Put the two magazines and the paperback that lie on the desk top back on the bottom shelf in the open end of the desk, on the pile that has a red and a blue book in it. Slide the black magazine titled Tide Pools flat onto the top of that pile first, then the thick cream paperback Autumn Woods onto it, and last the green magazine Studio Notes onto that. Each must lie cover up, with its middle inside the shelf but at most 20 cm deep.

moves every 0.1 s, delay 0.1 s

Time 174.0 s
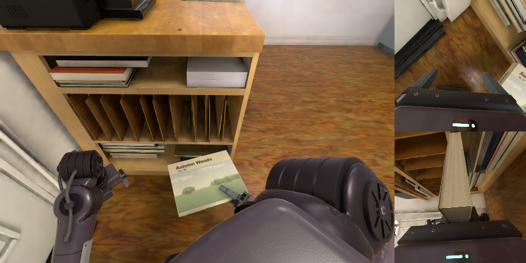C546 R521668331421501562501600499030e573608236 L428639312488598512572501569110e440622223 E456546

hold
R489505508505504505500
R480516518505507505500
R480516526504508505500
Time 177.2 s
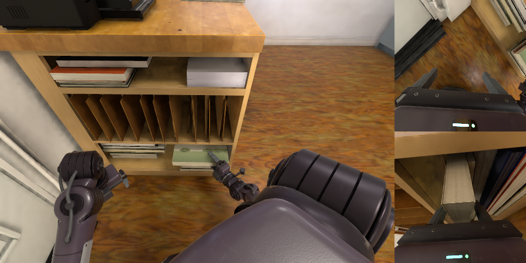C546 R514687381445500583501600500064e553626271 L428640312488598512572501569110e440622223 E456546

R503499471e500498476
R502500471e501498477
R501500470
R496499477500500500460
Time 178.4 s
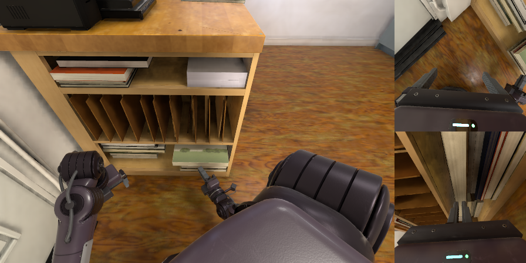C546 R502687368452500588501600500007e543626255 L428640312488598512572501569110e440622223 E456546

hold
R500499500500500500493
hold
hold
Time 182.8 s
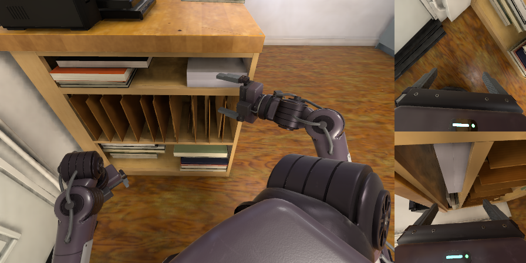C546 R516582371424514563511599491110e582612265 L428639312488598512572501569110e440622223 E456546

R500488499e501487501 L500488499e500487500
R500483499e500483500 L500483499e501483500
R500480499e500481501 L501480499e501481501
R500476499e501479503 L501476500e500479502
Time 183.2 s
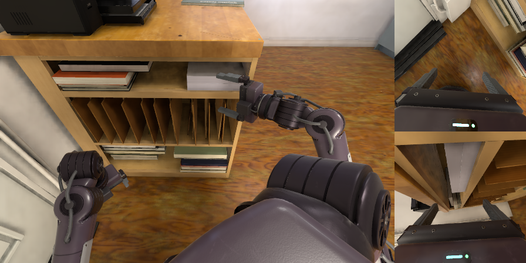C546 R516582371424514563511599491110e582611265 L428639312488598512572501569110e440621223 E456546

R500473499e502479505 L500474500e499478503
R500476499e501479503 L500476499e499479502
R500479499e500480501 L500480499e500480500
R500480499e500480501 L500480499e500480500
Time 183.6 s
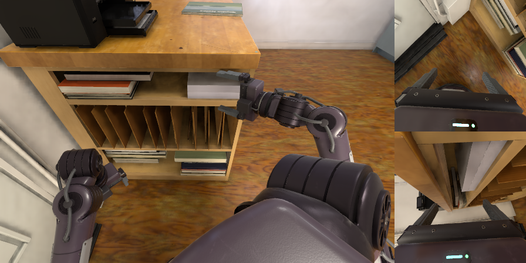C546 R516581371424514563511599491110e582611266 L428638312488598512572501569110e440622224 E456546

R500481499e500480500 L500481499e500480500
R500480499e500480501 L500480499e500480501
R500480499e500480501 L500480499e500480501
R500478499e500480502 L500479500e500480501
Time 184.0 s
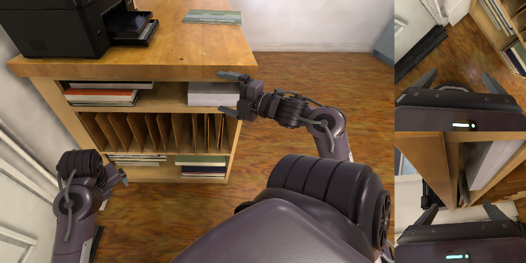C546 R516581371424514563511599491110e582611266 L428638312488598512572501569110e440622224 E456546

R500479499e500480501 L500480500e500480501
R500480499e500480500 L500481499e500480500
R500480499e500480501 L500479499e500480500
R500480499e500480501 L500479499e500480501
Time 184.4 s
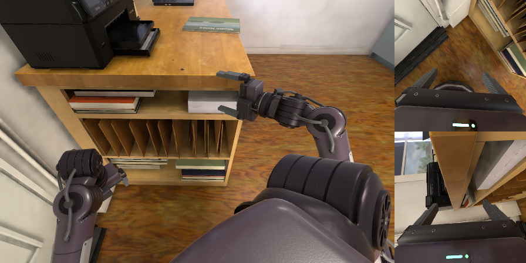C546 R516581371424514563511599491110e582610266 L428638312488598512572501569110e440620224 E456546

R500479499e500480502 L500479499e500480501
R500480498e500480501 L500481499e500480500
R500479498e500480501 L499481499e500480500
R500479499e500480501 L500480499e500480501
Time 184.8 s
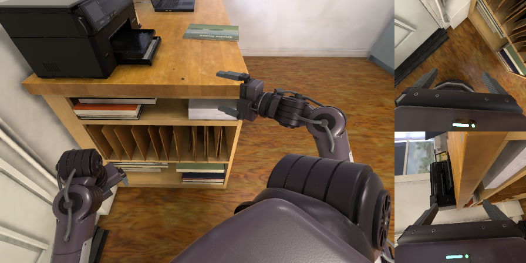C546 R516581371424515563511599491110e582610266 L428638312488598512572501569110e440620223 E456546

R500480499e500480501 L500480499e500480501
R500480499e500480501 L500479500e500480501
R500479499e500480501 L500479499e500480501
R500479499e500480502 L500480499e500480501
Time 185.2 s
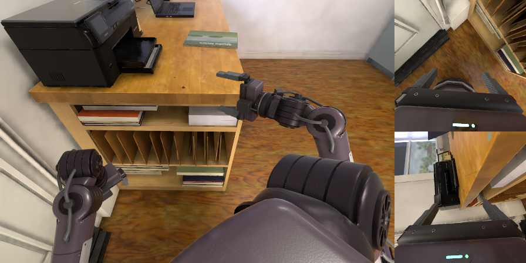C546 R516581371424514563511599491110e582611266 L428638312488598512572501569110e440622224 E456546

R500480499e500481501 L500481499e500480500
R500481498e499481500 L500481499e501480500
R500483498e499481498 L500484499e501480499
R500487499e498483498 L500487499e501483499
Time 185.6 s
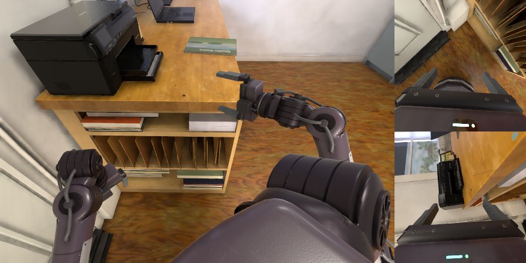C546 R516582370424514563511599491110e582612265 L428639312488598512572501569110e440622223 E456546

R500492499e499490499 L500492499e500489499
hold
hold
hold
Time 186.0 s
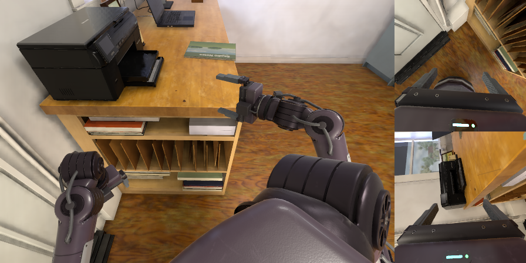C546 R516583371424514563511599491110e581612265 L428640312488598512572501569110e440622223 E456546

hold
hold
R501496521500503499500
R502495544499507498500
R503495553499509499500
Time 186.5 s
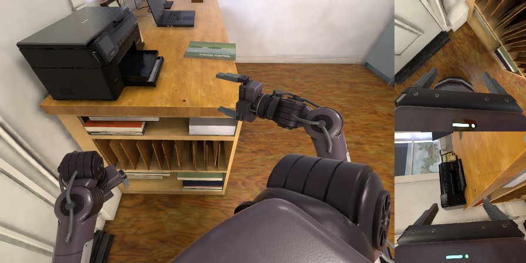C546 R516582377426515566512599491110e583611274 L428640312488598512572501569110e440622223 E456546

R504495553499510499500
R505495552499511499500
R506496552500511499500
R507498552500512500500
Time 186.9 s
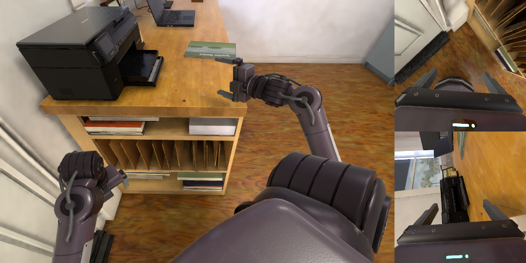C546 R518581404438518577512598487110e584607291 L428640312488598512572501569110e440622223 E456546

R508499552500513500500
R508499552500513500500
R508498552501513500500
R508498552501513500500
